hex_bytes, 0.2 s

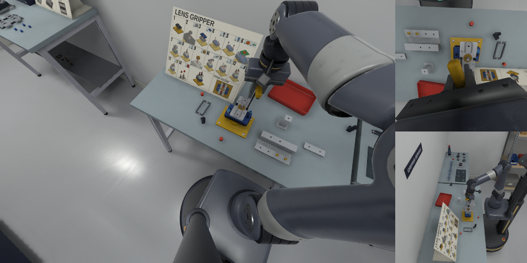R 197 400 337, 0 100 -1, -98 0 19, 17. Base. Head 30 64. Camera 611, 0 90 44, 100 0 0

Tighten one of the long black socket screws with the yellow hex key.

80580681680380384AFFF800800800800800
